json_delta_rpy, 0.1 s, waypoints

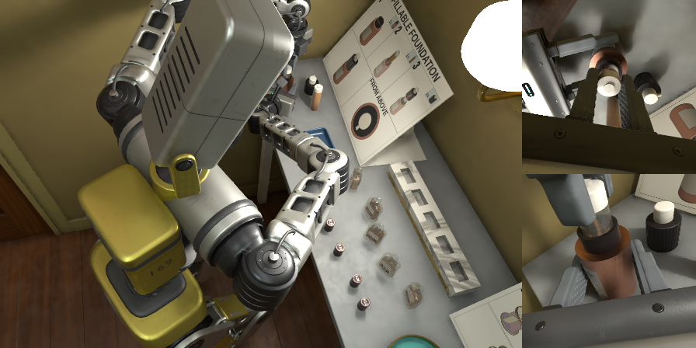R 531 246 38, 86 45 -26, 46 -89 0, 45. L 528 244 106, 0 0 -100, 100 7 0, 23. Base. Camera -140 -389 943, 38 40 -83, 78 -63 5

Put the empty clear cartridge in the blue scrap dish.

{"right": {"position": {"x": -0.4, "y": -0.4, "z": -0.2}, "rotation": {"roll": 0.0, "pitch": 0.1, "yaw": 0.0}, "grip": 0.31}, "left": {"position": {"x": 0.7, "y": -0.7, "z": 58.3}, "rotation": {"roll": 0.1, "pitch": 0.0, "yaw": -0.3}, "grip": 0.00}, "base": {"forward": 0.1, "left": 0.0, "turn_left": 0.0}}
